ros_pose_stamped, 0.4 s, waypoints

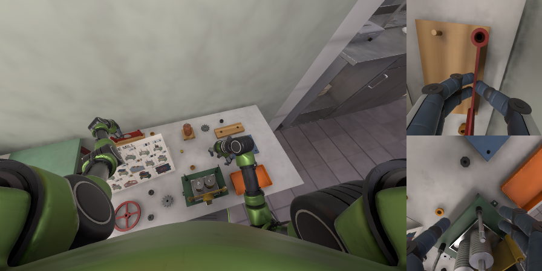R 377 -90 221, -2 2 -100, -47 -88 0, 71, tips 0 -45 145, 12 44 147, -12 44 147. L 605 598 83, 1 -5 -100, 95 31 -1, 0, tips 0 8 144, 12 -7 146, -12 -7 146. Base. Head 0 60. Camera 101 2 954, 50 0 -87, 0 -100 0
right_pose: {position: {x: 0.3770, y: -0.0896, z: 0.2211}, orientation: {x: -0.971, y: 0.241, z: 0.012, w: 0.005}}
right_gripper: {position: 0.0714}
right_thumb: {thumb_x: 0.0000, thumb_y: -0.0447, thumb_z: 0.1454}
right_index: {index_x: 0.0115, index_y: 0.0439, index_z: 0.1465}
right_middle: {middle_x: -0.0115, middle_y: 0.0437, middle_z: 0.1466}
left_pose: {position: {x: 0.6053, y: 0.5981, z: 0.0832}, orientation: {x: 0.586, y: 0.810, z: -0.018, w: 0.017}}
left_gripper: {position: 0.0000}
left_thumb: {thumb_x: 0.0000, thumb_y: 0.0078, thumb_z: 0.1441}
left_index: {index_x: 0.0115, index_y: -0.0066, index_z: 0.1460}
left_middle: {middle_x: -0.0115, middle_y: -0.0066, middle_z: 0.1462}
base: {forward: 0.0000, left: 0.0000, turn_left: 0.000}
head: {pan: -0.001, tilt: 1.046}

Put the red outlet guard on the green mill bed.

right_pose: {position: {x: 0.3770, y: -0.0896, z: 0.2211}, orientation: {x: -0.971, y: 0.241, z: 0.012, w: 0.006}}
right_gripper: {position: 0.0726}
right_thumb: {thumb_x: 0.0000, thumb_y: -0.0450, thumb_z: 0.1454}
right_index: {index_x: 0.0115, index_y: 0.0443, index_z: 0.1465}
right_middle: {middle_x: -0.0115, middle_y: 0.0447, middle_z: 0.1466}
left_pose: {position: {x: 0.6053, y: 0.5983, z: 0.1438}, orientation: {x: 0.586, y: 0.810, z: -0.016, w: 0.021}}
left_thumb: {thumb_x: 0.0000, thumb_y: -0.0215, thumb_z: 0.1247}
left_index: {index_x: 0.0115, index_y: 0.0172, index_z: 0.1324}
left_middle: {middle_x: -0.0115, middle_y: 0.0191, middle_z: 0.1314}
base: {forward: -0.0001, left: -0.0002, turn_left: 0.000}
head: {pan: 0.000, tilt: 1.046}
